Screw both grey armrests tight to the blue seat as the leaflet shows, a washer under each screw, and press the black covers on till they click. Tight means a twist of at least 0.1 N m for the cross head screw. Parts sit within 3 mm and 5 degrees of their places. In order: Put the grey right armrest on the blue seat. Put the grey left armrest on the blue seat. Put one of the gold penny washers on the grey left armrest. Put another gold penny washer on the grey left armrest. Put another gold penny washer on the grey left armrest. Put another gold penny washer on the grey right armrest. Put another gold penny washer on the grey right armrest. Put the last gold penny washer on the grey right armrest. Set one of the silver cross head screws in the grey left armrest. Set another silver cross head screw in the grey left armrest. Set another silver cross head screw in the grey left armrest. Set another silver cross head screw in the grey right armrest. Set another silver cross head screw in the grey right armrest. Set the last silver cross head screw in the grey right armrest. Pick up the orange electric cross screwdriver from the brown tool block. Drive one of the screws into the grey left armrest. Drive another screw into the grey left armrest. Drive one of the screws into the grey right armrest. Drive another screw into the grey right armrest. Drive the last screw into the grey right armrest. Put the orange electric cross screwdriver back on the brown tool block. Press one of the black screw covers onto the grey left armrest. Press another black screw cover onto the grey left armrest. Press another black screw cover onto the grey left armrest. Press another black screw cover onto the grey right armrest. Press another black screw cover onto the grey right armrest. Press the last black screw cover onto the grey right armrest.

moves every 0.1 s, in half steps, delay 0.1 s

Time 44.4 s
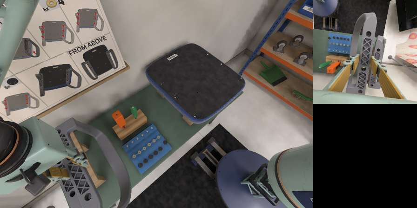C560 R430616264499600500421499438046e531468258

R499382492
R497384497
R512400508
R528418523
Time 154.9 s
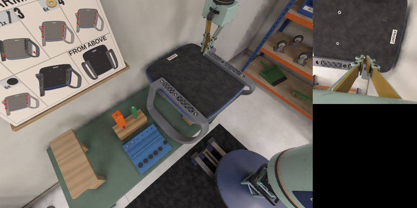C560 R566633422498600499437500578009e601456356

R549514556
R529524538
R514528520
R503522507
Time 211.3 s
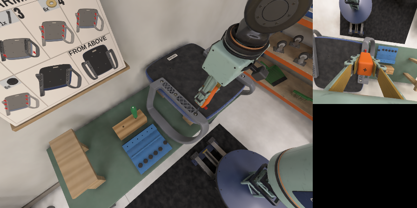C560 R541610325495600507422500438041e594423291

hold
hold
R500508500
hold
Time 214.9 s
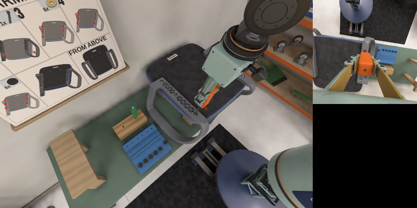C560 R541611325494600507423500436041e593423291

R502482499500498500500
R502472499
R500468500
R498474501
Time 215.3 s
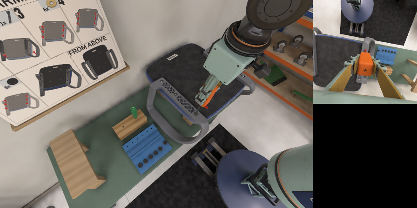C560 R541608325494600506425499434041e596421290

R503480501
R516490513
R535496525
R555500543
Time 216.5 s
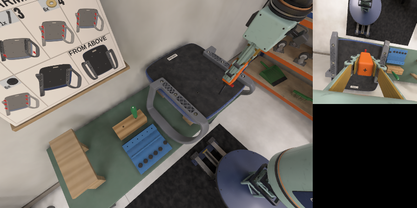C560 R573605350492600505423497436041e617417302

R583498565
R583498565
R585498566502502495500
R585500566
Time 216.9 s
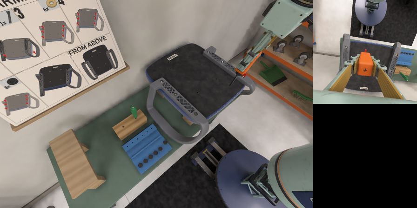C560 R590605364492600505423497436041e626418310

R583500565502502495500
R571502558
R561504547504502494500
R542514531
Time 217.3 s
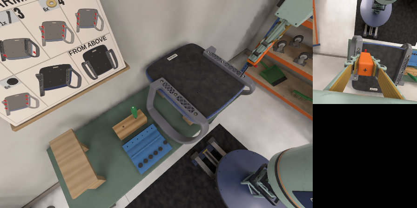C560 R607605378492600505423497437041e635419317

R524522517503502497500
R507518506
hold
R499496498
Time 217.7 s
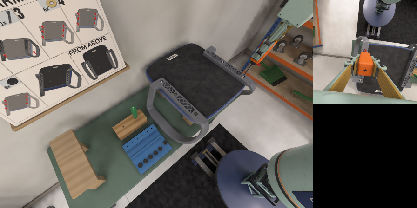C560 R613609383494600506422499438041e637421323

hold
hold
R500504500
R501510502
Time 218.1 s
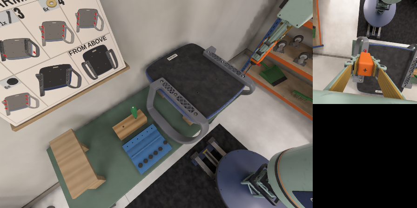C560 R613609382494600506422500438041e636421322

R501510502
R500508500
R499508498
hold
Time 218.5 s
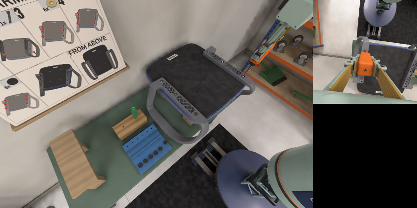C560 R613610383494600507422500438041e636422324

hold
R500508500
hold
hold
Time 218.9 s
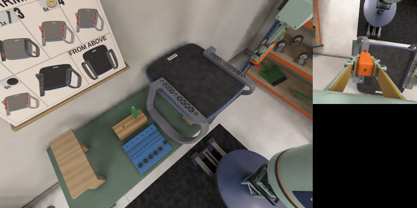C560 R613610383494600507422500438041e636422324

hold
R499508498
hold
hold
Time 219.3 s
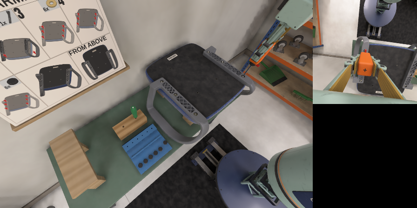C560 R613610383494600507422500438041e636422324

R500508500
hold
hold
hold
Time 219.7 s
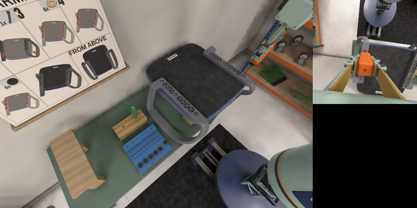C560 R613611383494600507422500438041e636422324

R499508498
hold
hold
hold
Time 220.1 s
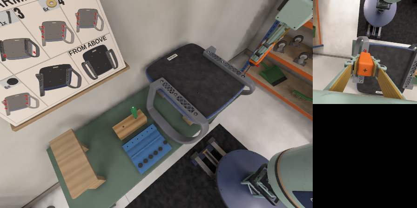C560 R613611383494600507422500438041e636422324

R502508499
hold
R499508498
R499508498
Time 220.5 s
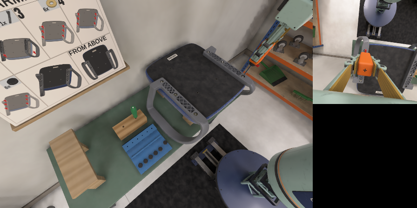C560 R613611383494600507422500438041e636422324

hold
hold
hold
R499508498
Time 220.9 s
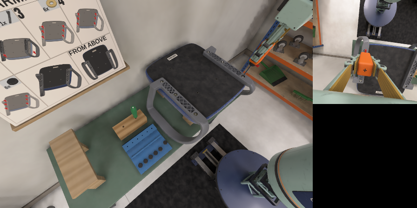C560 R613611383494600507422500438041e636422325

hold
hold
hold
R501508497
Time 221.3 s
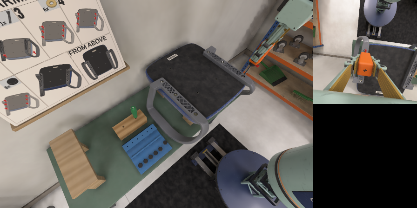C560 R613611383494600507422500438041e636423325

hold
R499508498
R500508500
hold
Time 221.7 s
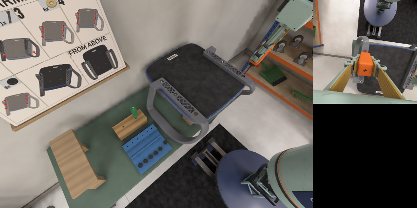C560 R613611383494600507422500438041e636423325

hold
R499508498
R499508498
hold
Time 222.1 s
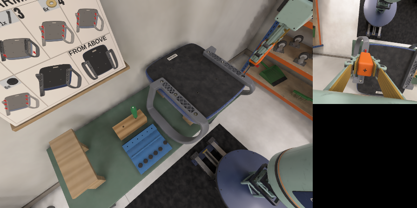C560 R613611383494600507422500438041e636423325

hold
hold
R501510497
hold
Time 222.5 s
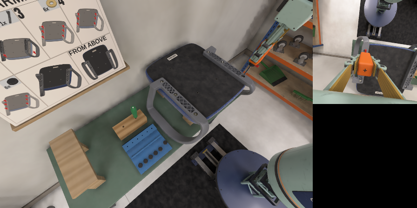C560 R613611383494600506423500436041e635423325

R501508497
hold
hold
hold
hold
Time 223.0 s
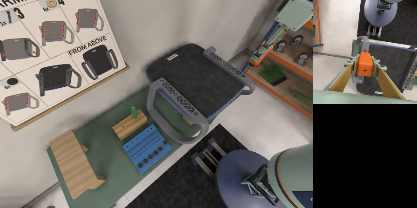C560 R613611383494600507423500437041e636423325

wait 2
R501506497498498501500
R501502497498494501500
R501494497
R499484498
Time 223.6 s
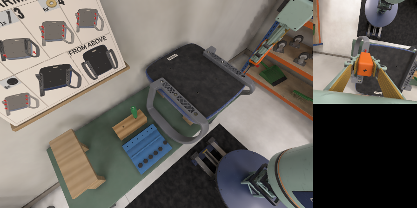C560 R613611383494600507424500435041e636423325

R499472498
R500468500
R500472500
R499480503
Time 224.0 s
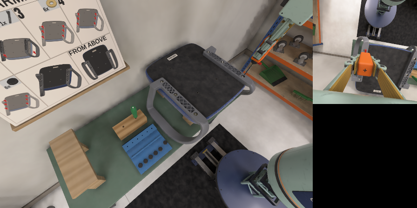C560 R613606382494600506424499435041e637421321

R487490516
R473496532
R457500551499502498500
R446502566
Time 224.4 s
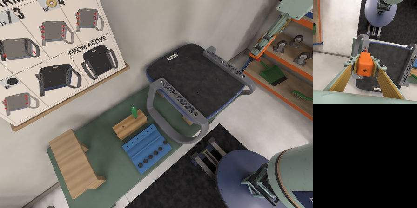C560 R609604387494600505424499435041e636420321

R439500577503504501500
R440500579
R445500570503502503500
R454504558503502503500
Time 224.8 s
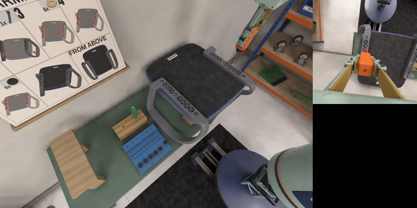C560 R597605403496600504423500437041e629427330

R469514537
R484520519
R495516508
hold
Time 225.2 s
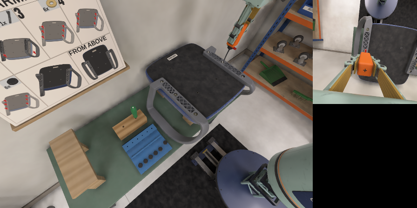C560 R591608410495600505422499437041e624432337

hold
hold
R500500500
R500506500
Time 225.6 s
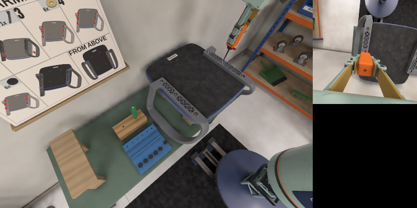C560 R591608410494600506422500437041e625432337

R499512498
R499512498
R500512500
hold
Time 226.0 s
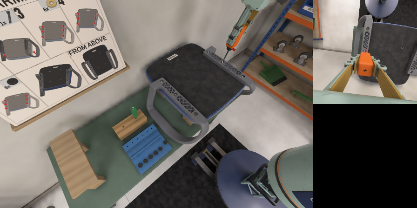C560 R591609410495600506422500437041e624432337

R500510500500502500500
R501508497
hold
hold
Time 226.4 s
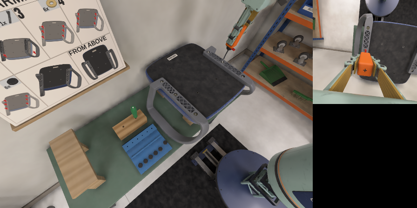C560 R591610410495600508422501438041e624432337

R500506500
hold
R499508498
hold
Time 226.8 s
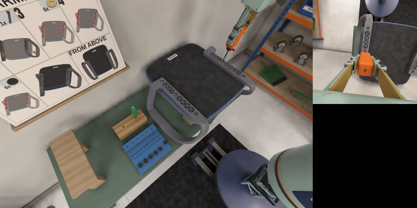C560 R591610410495600507422500438041e624433337

hold
hold
R502508499
hold
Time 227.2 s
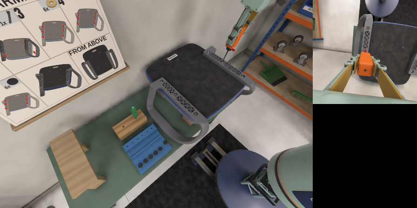C560 R591610410495600507422500438041e624433338

R499510498
hold
R499508498
hold
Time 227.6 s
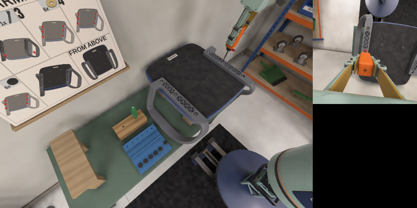C560 R591610410495600507422501438041e624433338

hold
R499508498
hold
hold
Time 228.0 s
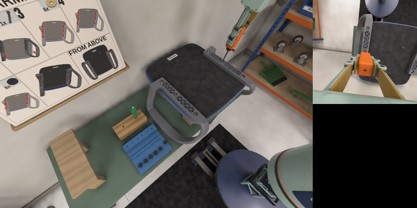C560 R591611410495600507422500438041e624433338

R501510497
hold
hold
R500508500
